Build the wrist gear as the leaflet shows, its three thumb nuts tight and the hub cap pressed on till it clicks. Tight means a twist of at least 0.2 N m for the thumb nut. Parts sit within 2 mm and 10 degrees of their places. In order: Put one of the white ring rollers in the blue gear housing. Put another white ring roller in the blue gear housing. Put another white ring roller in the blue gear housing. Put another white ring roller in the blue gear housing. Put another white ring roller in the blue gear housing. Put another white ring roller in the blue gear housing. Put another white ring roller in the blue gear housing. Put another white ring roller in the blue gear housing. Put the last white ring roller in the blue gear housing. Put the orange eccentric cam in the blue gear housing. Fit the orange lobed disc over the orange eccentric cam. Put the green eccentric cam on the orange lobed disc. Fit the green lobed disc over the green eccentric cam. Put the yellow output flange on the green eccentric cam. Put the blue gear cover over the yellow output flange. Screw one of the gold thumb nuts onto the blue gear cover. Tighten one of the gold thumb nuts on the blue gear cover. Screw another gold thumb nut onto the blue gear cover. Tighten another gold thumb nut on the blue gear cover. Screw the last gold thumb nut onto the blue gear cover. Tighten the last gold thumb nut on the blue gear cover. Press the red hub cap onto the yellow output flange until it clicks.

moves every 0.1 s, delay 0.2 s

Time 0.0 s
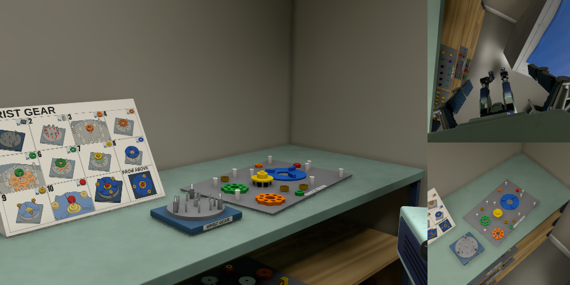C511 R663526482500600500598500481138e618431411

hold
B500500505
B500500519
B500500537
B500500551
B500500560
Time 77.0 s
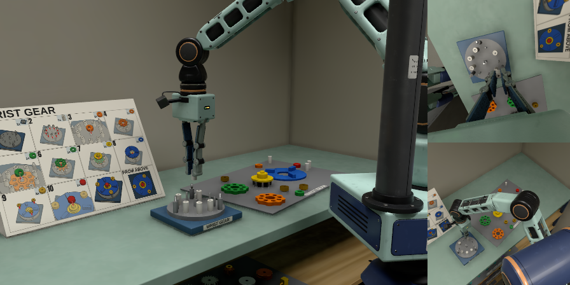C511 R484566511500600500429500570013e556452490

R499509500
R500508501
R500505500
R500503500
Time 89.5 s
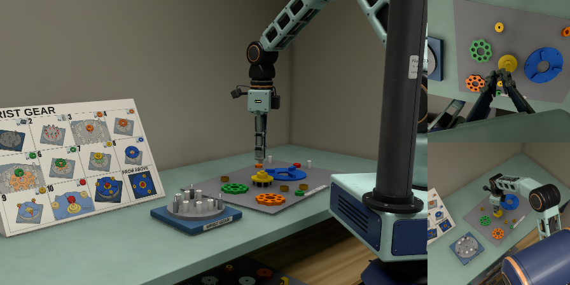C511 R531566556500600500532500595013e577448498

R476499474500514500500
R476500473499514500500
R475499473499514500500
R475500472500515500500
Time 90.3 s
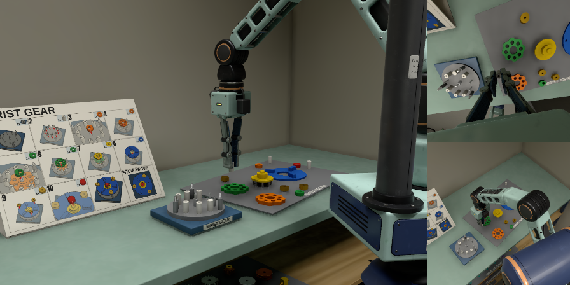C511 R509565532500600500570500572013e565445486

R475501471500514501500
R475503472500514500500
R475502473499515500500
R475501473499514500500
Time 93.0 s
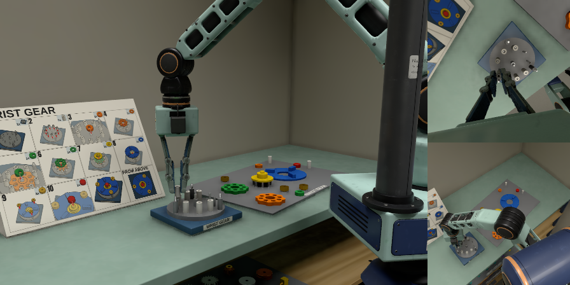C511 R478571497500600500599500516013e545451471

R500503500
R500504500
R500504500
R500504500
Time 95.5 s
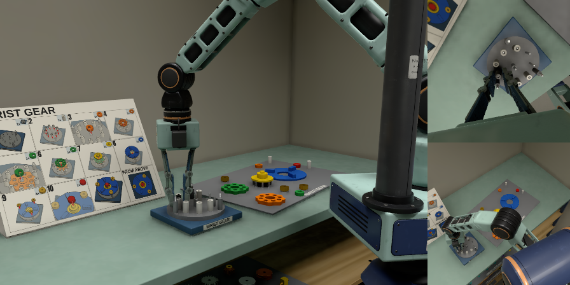C511 R478579497500600500599500516020e542454472

R499491500
R500487500
R500484500
R500483500
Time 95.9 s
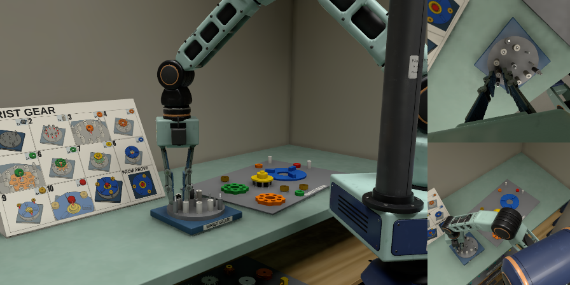C511 R478577497500600500599500516020e542453472

R500486500
R500490500
R500494500
hold
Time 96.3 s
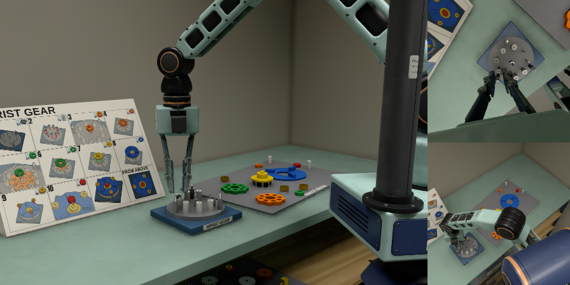C511 R478570497500600500599500516020e545450470

R500500500
hold
hold
R505500505500499500510
R510500511500498500500
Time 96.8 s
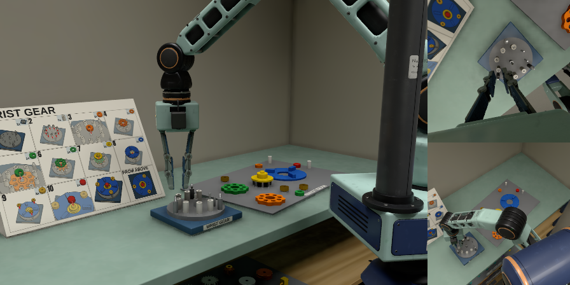C511 R478569497500600500599500516020e546449470

R517499520500497500500
R522499528500496500500
R528501534500495500500
R530502536500494500500
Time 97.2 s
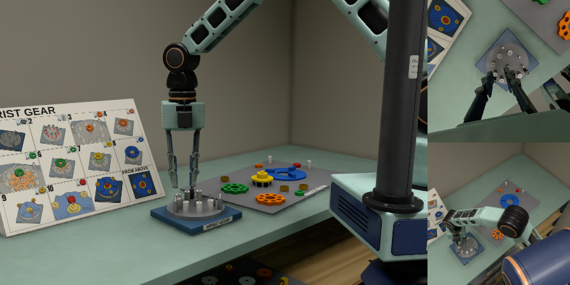C511 R482568502500600500598500519030e548448472

R532501538500494500500
R531499537500494500500
R532499536500494500500
R531499535500494500500
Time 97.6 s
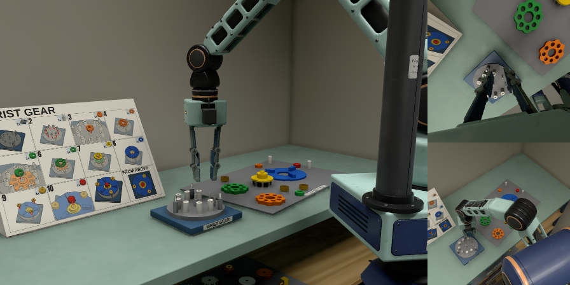C511 R495569518500600500596500527030e555447479

R530500533500495499500
R530500532500495499500
R531501534501494500500
R530501534501494500500
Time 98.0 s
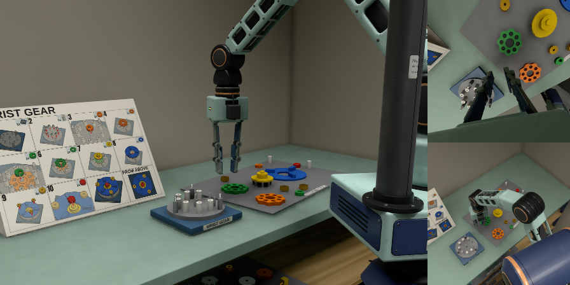C511 R511569535500600499593500537030e563447487

R530501534500494500500
R529501533500494500500
R529501533500495500500
R528500535501495499500
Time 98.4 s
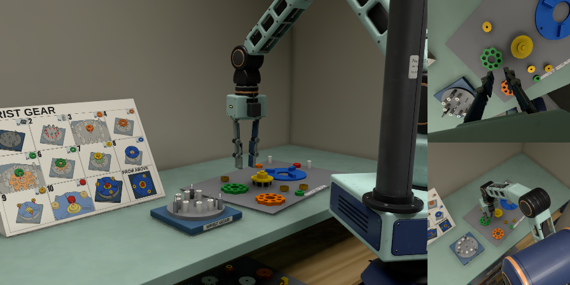C511 R525569550500600499589501545030e570449495

R530501536501494499500
R532501537500494500500
R534500537500494500500
R533500537501494500500
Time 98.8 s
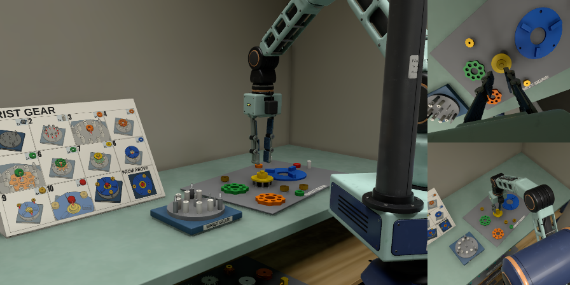C511 R536569563500600500585500552030e574451500

R529502533501495500500
R526503531500496500500
R526503531500496500500
R526503530501496500500
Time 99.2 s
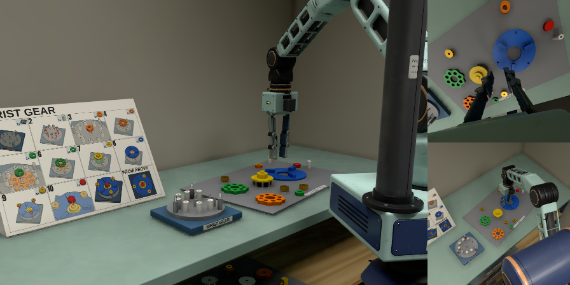C511 R550569579500600499581501559030e580457509

R526504530501497500500
R526505531501497500500
R525506531501496499500
R524506530501496499500
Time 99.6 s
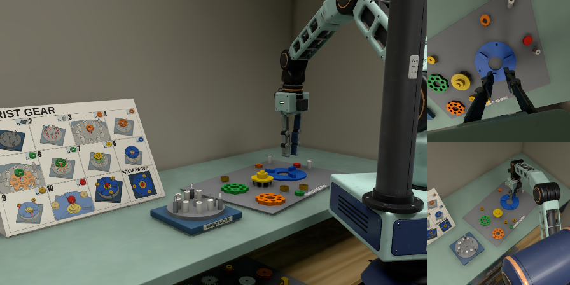C511 R562571593500600499577501564030e586465516

R524506528500496500500
R525506527500497500500
R522508524501497500500
R515510518
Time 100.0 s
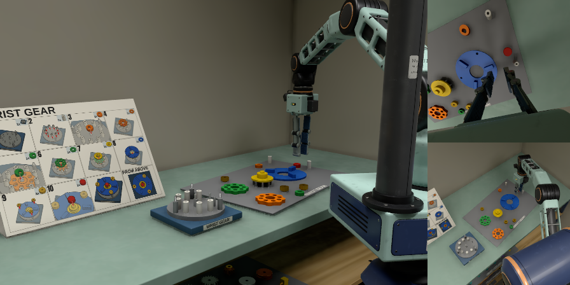C511 R573573606500600499573501568030e590477524

R509513511501499500500
R505515506
R501515502
R500514500
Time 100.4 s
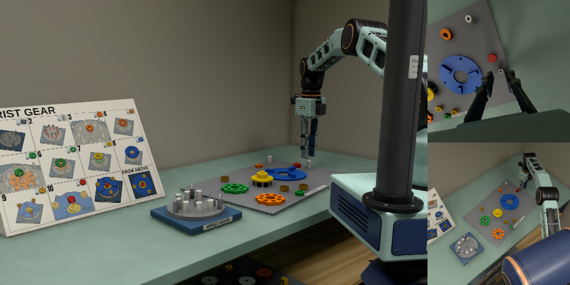C511 R581579614500600499571501571030e593489530

R500510500
R500506499
hold
hold
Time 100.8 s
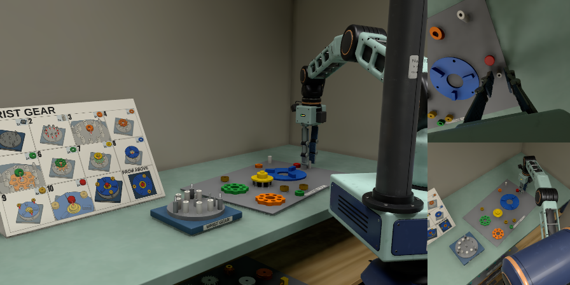C511 R581584614500600500571500571030e593491530

R500500501
hold
hold
R500500500500500500480
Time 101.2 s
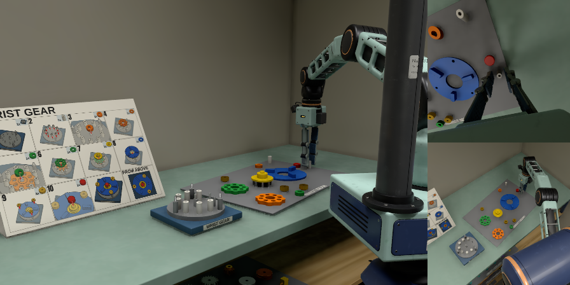C511 R581584614500600500571500571030e593491530

hold
hold
hold
hold
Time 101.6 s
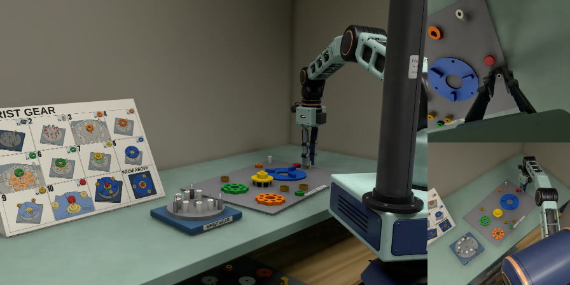C511 R581584614500600500571500571016e593491530

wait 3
R500496500
R500491499
R498484497
R495479493500501500500
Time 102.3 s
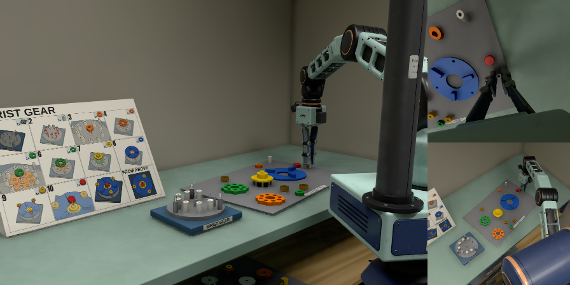C511 R581583614500600500571500571013e593490530

R488479484500502500500
R482480476500503500500
R478481469499505500500
R476483465499506500500
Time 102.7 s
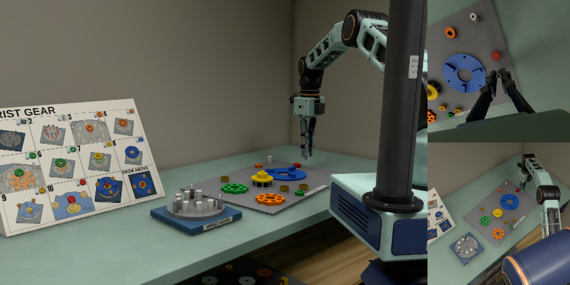C511 R577575609500600500572500569013e592482527

R474486464500505500500
R473488463499505500500
R473492463499505500500
R473495462499505500500
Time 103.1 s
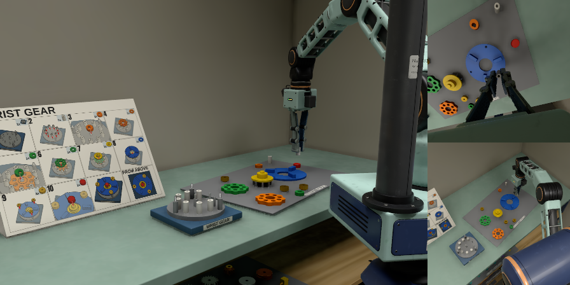C511 R566568594500600501577500563013e588465517

R473498462499504500500
R473500465499504500500
R473501465499504500500
R475499466499504500500
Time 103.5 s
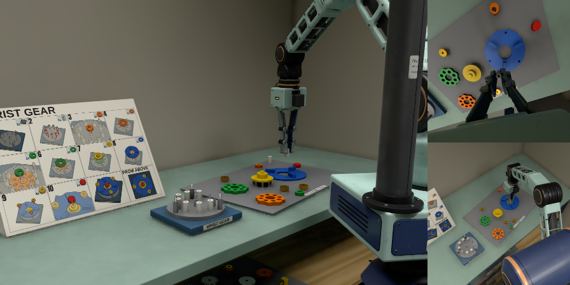C511 R554566577500600500582500558013e583454507

R475498464499504500500
R475499464500504500500
R475499462500505500500
R476499463499505500500
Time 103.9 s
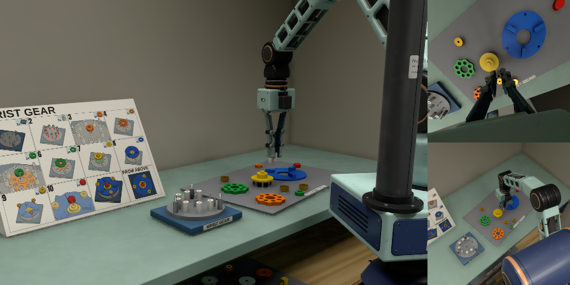C511 R543566562500600500585500552013e578448498

R474501464499504500500
R473502464499504500500
R473501464499504500500
R473499464500504501500
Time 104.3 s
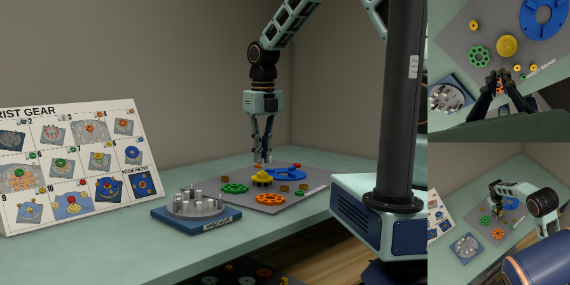C511 R531566545500600500589500546013e574444490

R473499464500504501500
R472501462499504500500
R472501464499504500500
R472501464500504500500
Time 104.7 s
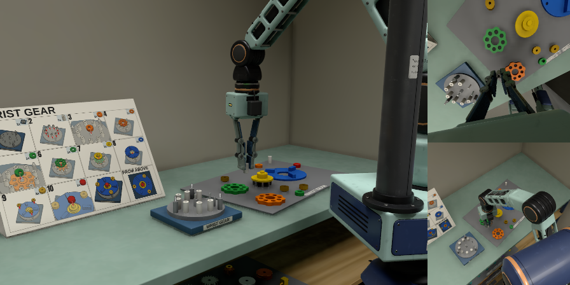C511 R519566529500600500592500540013e569441482

R474500464500504500500
R475499464499504500500
R477500468499504501500
R479502472500504501500
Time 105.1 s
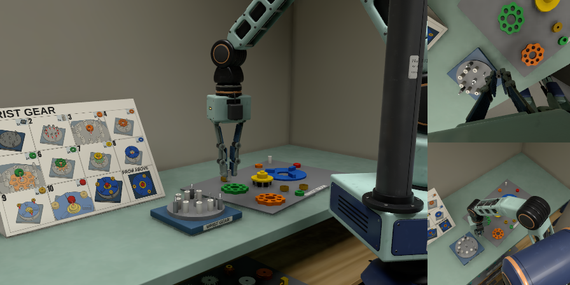C511 R507566513500600500594500534013e564441476

R486505481
R491507489
R497509497
R500509500
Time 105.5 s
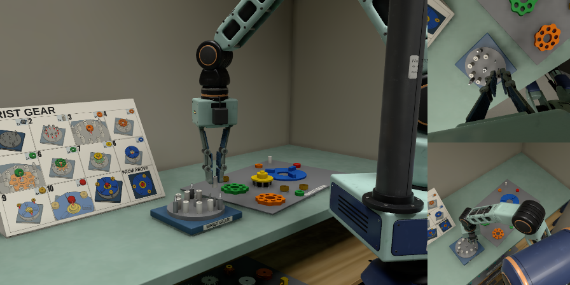C511 R499568503500600500595500530013e560441472

R501507500
R501504499
R501502499
hold
